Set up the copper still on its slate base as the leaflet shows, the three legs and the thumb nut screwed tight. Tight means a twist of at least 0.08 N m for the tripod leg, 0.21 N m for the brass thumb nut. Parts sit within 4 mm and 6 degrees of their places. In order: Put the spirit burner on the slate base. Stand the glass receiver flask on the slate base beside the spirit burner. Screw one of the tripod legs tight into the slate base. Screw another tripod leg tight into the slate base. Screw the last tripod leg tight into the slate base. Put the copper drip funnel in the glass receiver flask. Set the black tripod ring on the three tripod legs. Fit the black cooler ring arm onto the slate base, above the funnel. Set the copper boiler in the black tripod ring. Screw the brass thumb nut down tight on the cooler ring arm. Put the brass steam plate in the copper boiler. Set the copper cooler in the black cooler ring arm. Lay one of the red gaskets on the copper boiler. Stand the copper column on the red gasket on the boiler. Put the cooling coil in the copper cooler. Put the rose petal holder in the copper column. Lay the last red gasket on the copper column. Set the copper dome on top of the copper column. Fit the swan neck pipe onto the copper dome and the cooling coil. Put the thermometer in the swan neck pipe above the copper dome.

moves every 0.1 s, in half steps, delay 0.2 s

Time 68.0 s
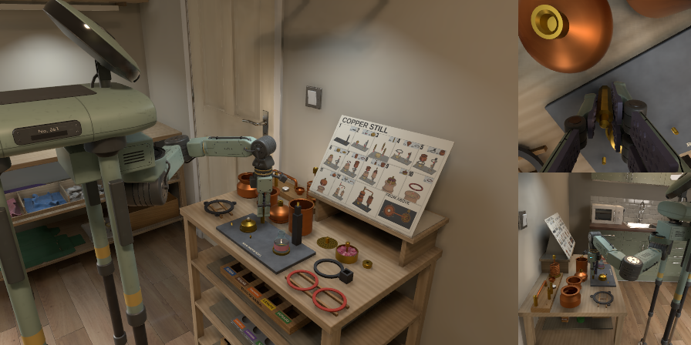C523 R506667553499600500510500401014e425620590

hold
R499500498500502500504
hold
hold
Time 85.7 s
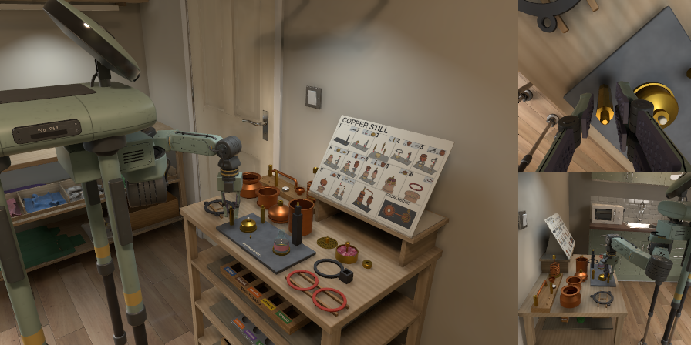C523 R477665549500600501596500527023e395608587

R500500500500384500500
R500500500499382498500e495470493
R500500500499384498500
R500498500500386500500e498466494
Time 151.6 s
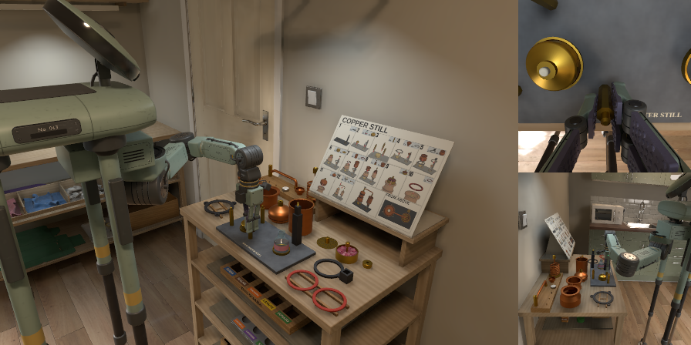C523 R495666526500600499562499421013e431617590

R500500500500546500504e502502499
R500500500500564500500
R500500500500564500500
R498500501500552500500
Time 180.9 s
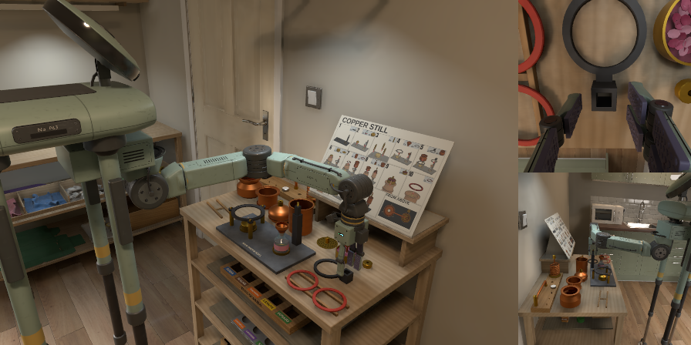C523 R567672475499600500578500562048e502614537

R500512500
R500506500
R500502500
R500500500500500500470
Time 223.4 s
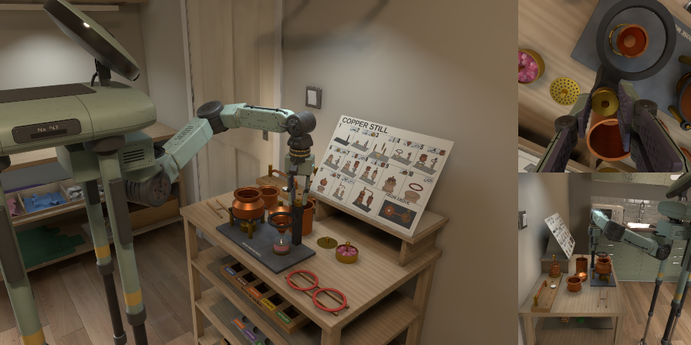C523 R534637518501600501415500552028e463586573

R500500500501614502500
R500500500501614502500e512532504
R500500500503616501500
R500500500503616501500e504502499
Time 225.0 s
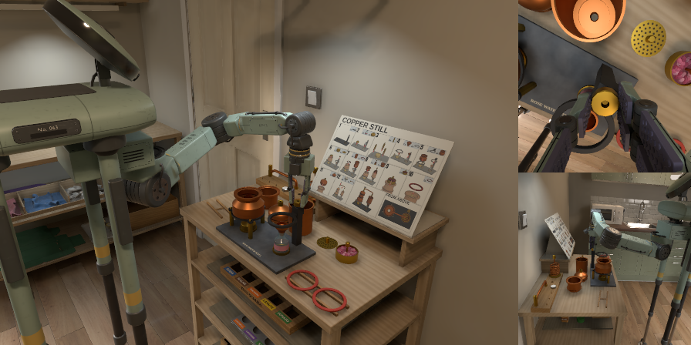C523 R533637518501600501582500442028e466595574

R504500499501614502500
R504500499503614501500e502500499
R502500499502614499500e499490498
R502500499502598499500
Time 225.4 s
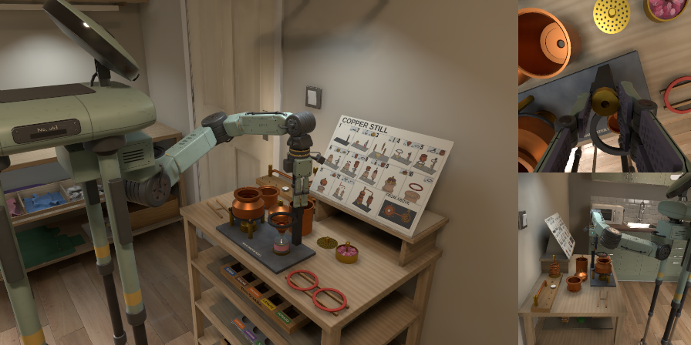C523 R534637518500600501510501401028e466595574

R502500499500576500500e506514500
R502500499500548500500
R502500499500520500500
hold
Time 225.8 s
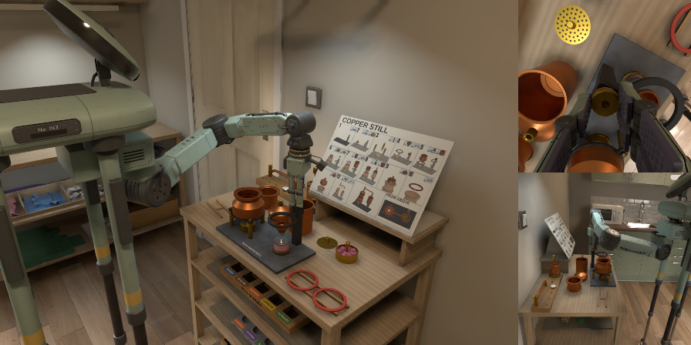C523 R534637518501600501446501416028e466597574

hold
R501500497500500500514
R501500497500500500510
hold
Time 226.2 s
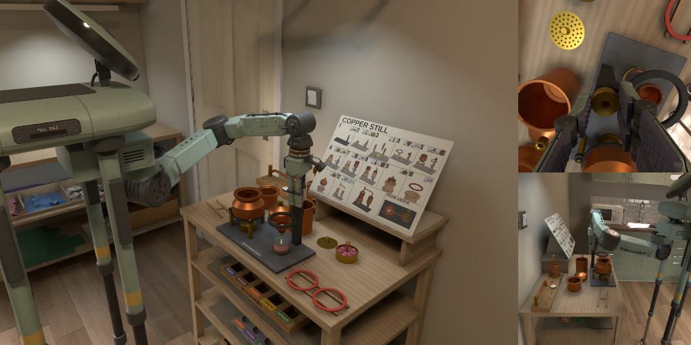C523 R534637518501600501444501417028e466597574

hold
R500500500500494500500
R500500500500474500500
R500500500500448500500e496484500
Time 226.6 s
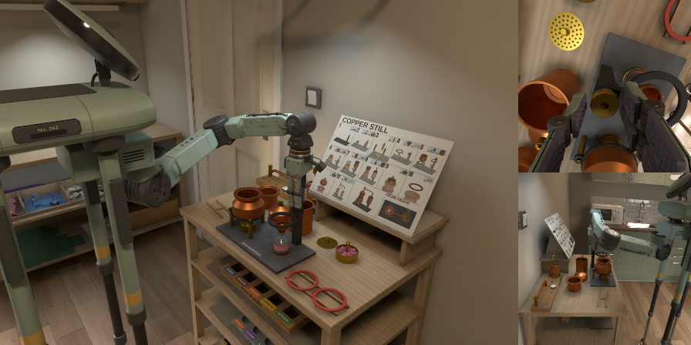C523 R534637518501600501444501417038e466597574

R501500502499418498500
R501500502499398498500e489470498
R500500500499386498500
R500500500499386498500e489464493
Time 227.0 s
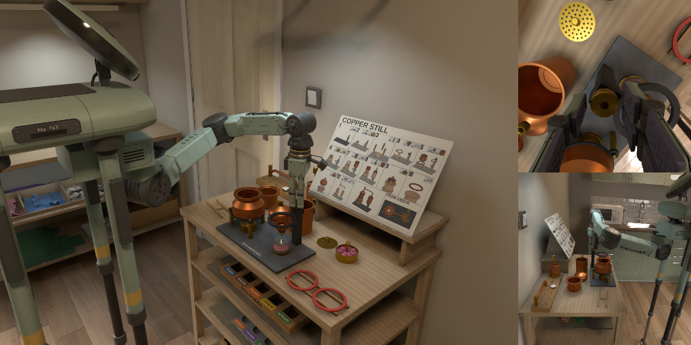C523 R534637518501600501486501401038e465593574

R500500500499386498500
R500500500499386498500e488464492
R500500500497386499500e497490497
R498500501497386499500
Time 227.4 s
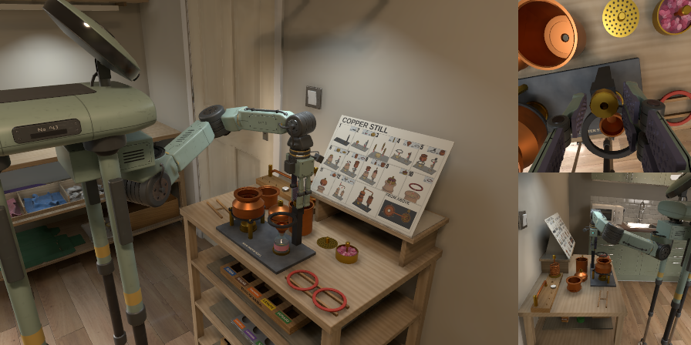C523 R534637518501600502572500431038e463586572

R500500500497386499500e501504502
R500500500500386500500
R500500500500384500500e502500499
R500500500499384498500e503504501
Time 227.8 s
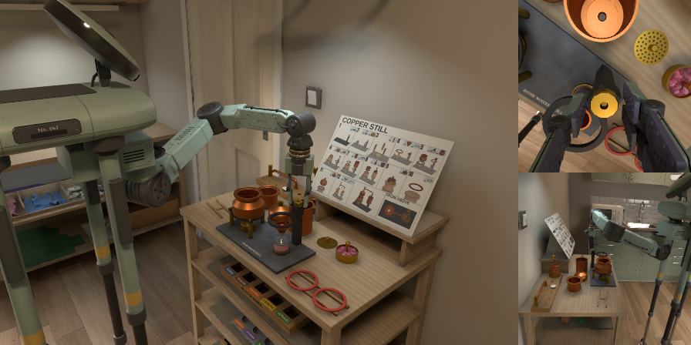C523 R534637518501600501600499496038e462585572

R500500500499388498500
R500500500499384498500e500500500
R500500500499384498500
R500500500497386499500e503504501
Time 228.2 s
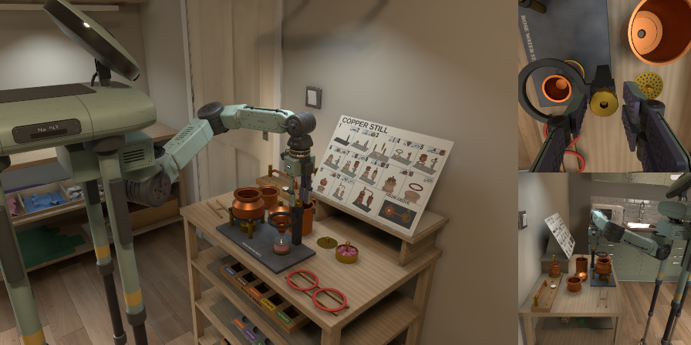C523 R534637518501600501570499572038e462585572

R500500500497384499500e502502499
R502500499499386498500e500500500
R500500500499386498500e502502499
R500500500499386498500e503502501
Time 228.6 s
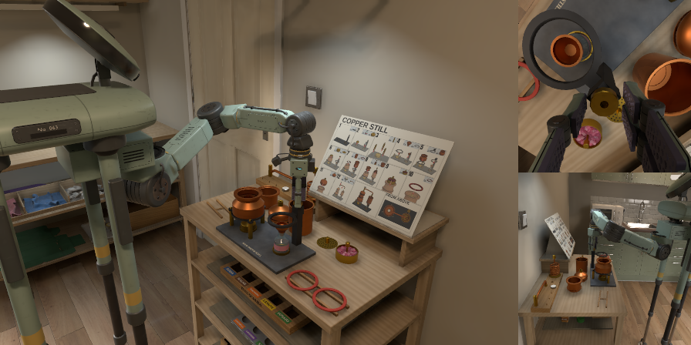C523 R534637518501600501493499600038e462585572

R500500500497384499500e503506501
R500500500497392499500
R500500500500412500500e499496498
R500500500500436500480e505512502
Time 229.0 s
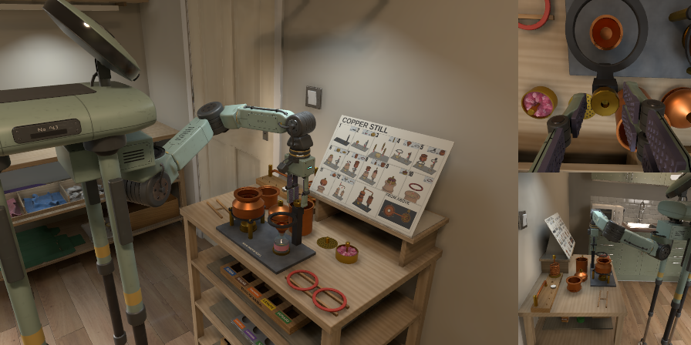C523 R534637518501600501416501554038e462585573

R500500500500466500500
hold
hold
hold
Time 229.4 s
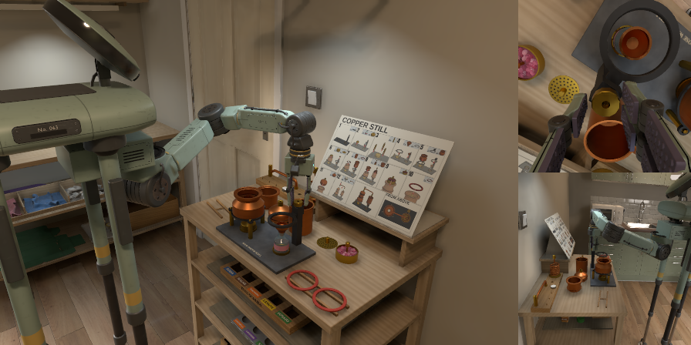C523 R534637518501600501404500527031e463587573

hold
hold
hold
R499500498500506500500
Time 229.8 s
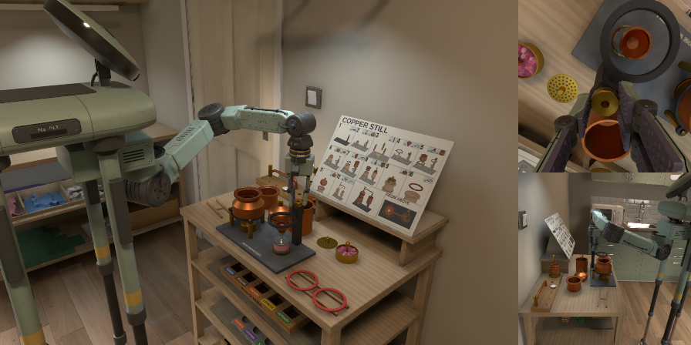C523 R534637518501600501404500527028e463587573

R499500498500528500500
R499500498500554500500
R499500498500586500500
R499500498501610502500e513534506
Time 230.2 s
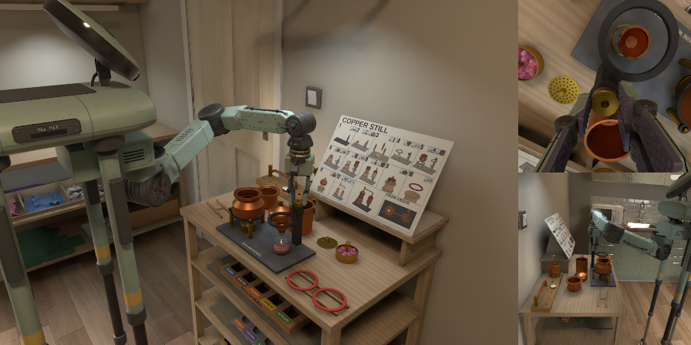C523 R534637518501600501408500539028e463589573

R500500500501620502500
R500500500501624502500e509518501
R500500500501620504500e501494497
R500500500503620501500
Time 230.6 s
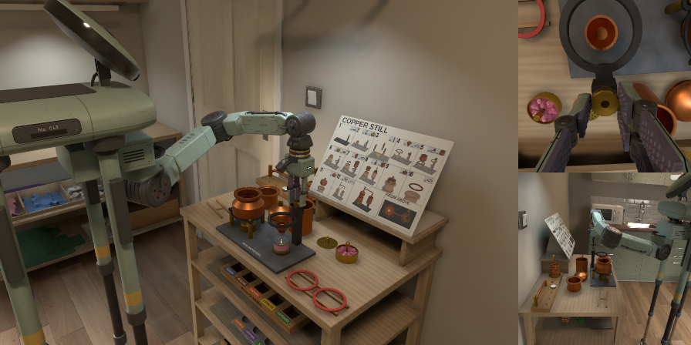C523 R534637518501600501464500593028e465595574

R500500500503620501500e499494498
R500500500503622501500e499492498
R501500502503622501500e502498499
R501500502503622501500e499494498
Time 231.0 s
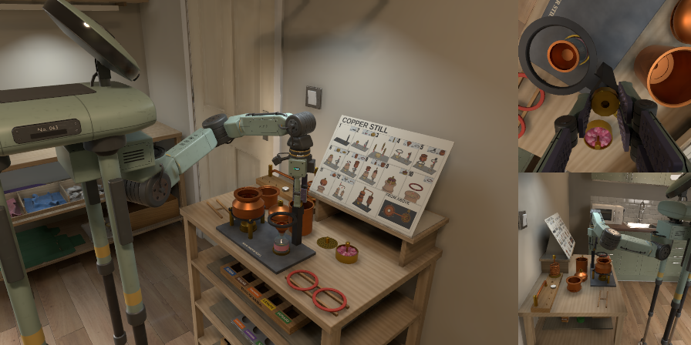C523 R534637518501600500549500587028e465595574

R501500502502622499500e500500500
R503500501502620499500e503504501
R503500501502620499500e500496500
R503500501502616499500e502502499
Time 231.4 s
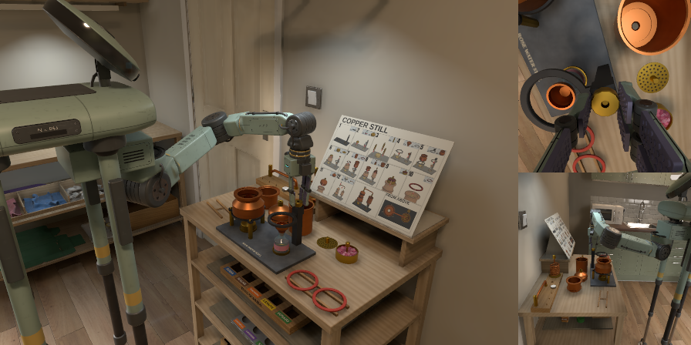C523 R534638518500600501598500518028e466595574

R503500501502594499500e502504499
R503498501500572500500e497486497
R503498501501564502500e497486499
R503498501503560501500
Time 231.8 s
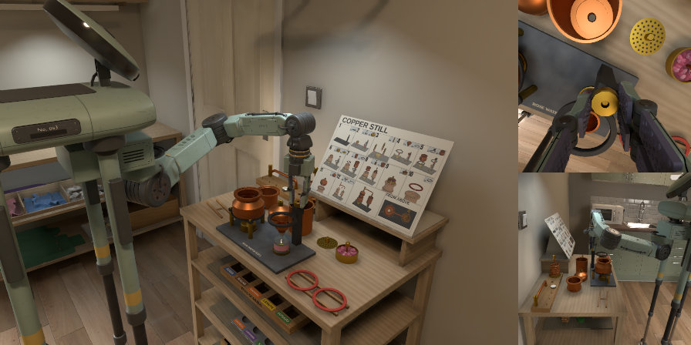C523 R533638518501600501583500445028e465595574

R504498500502554499500
R504500500500548500500e504508500
R504500499500540500500
R502500499502534499500e497488499
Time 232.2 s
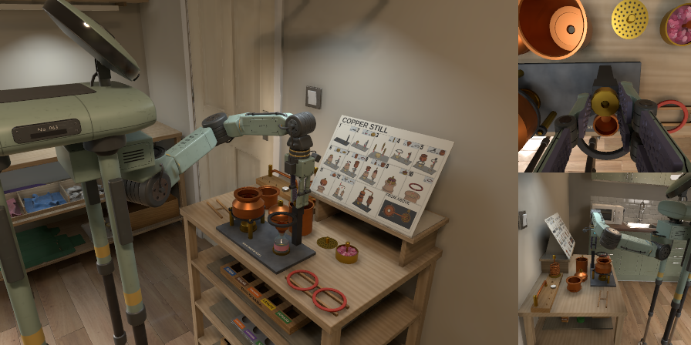C523 R534638518500600501550501414028e466596574

R502500499502526499500e493480498
R502500499500520500500e493480498
hold
hold
